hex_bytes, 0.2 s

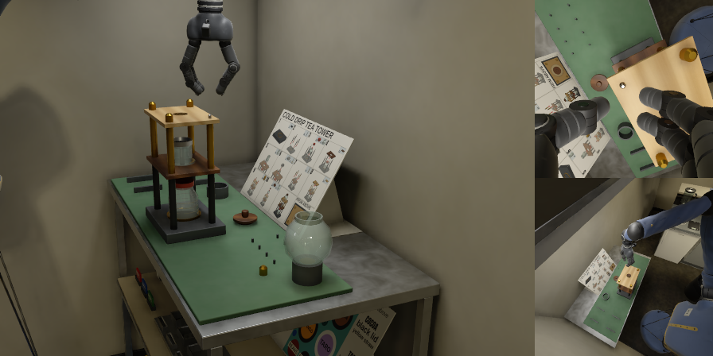R -140 243 1494, -3 100 1, -100 -3 9, 30, tips 0 -27 177, 15 26 178, -15 26 178. Base. Camera 643, 0 31 95, 100 -1 0

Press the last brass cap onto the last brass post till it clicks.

9537288047F77DE9D1CD2800800800800800800800800800800800800
